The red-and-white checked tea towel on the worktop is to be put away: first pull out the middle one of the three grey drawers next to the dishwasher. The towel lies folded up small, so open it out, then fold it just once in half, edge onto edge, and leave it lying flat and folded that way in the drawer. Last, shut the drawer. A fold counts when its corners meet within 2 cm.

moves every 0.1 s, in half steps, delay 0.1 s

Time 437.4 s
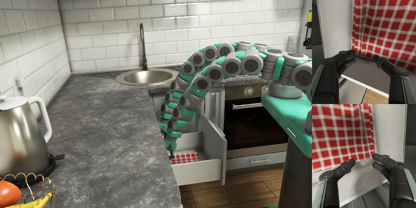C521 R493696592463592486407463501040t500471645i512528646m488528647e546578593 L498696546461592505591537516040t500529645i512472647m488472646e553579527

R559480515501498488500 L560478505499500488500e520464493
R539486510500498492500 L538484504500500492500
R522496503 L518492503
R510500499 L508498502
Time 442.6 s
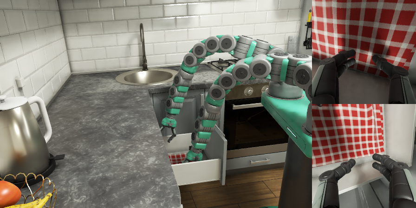C521 R504692594470595486405470500040t500471645i512528646m488528647e550568600 L537723550474596504596525514038t500528645i512472647m488472646e572595538

hold
Lt500502501
hold
L500502500
L502502502
L504502502500500498500
L506502504t500503500
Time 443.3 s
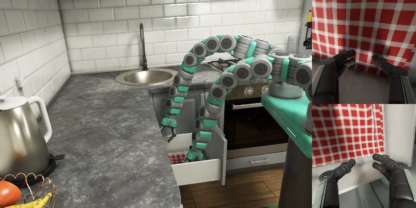C521 R504692594470595486405470500040t500471645i512528646m488528647e550568600 L538723550473596503596526514039t500528646i512472647m488472646e574596539

L510502505502500496500
L512502507
L514502507500500496500
L514500507500500496500t500503501
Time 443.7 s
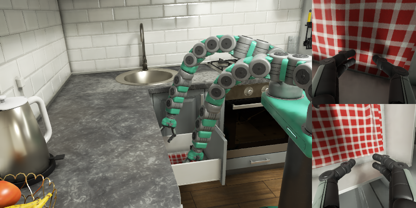C521 R504692594470595486405470500040t500471645i512528646m488528647e550568600 L540723551476597504596523514039t500529645i512472647m488472646e573595540

L510496505500500496500
L504488506502498498500e502488498
L496476502502494500500t500501500e503480490
L482464501504486502500t500498499e501472484
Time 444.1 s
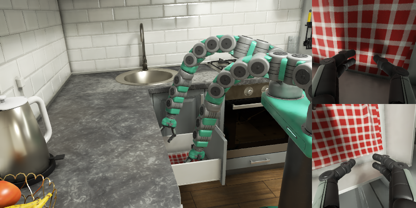C521 R504692594470595486405470500040t500471645i512528646m488528647e550568600 L542722552478597504597521515042t500531646i512472647m488472646e573593540

R500500500 L466456498508474504500e501470480
R502502500 L452452497510462505500
R504502498 L442452497513456509500
R515504487498498498500 L434458500513452511500
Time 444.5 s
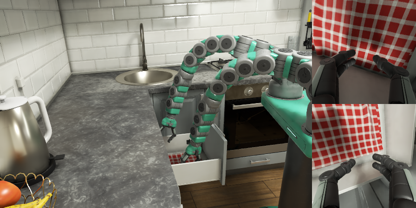C521 R504692594470595486405470500040t500471645i512528646m488528647e550568600 L535713552475597505592522533040t500530645i512472647m488472646e573587535

R529510476494496496500 L430470500513450509500
R544516463490494495500 L428484498513450509500
R555520455488492493500 L426494496513452511500e480516509
R563522448487490491500 L424498494515452511500
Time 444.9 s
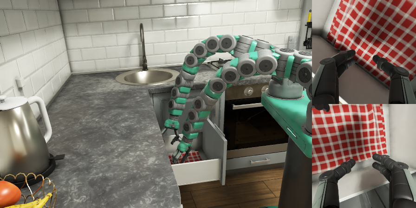C521 R510694589473595481404472499040t500471645i512528646m488528647e552570600 L520706551467594504572523565040t500529645i512472647m488472646e571585535

R563522448487490491500 L426502494515452511500
R557524447488492493500 L426502494515452509500e475526511
R551526449488496493500 L426502496513452509500e469524510
R545530449488496493500 L428508496513456509500e466532508
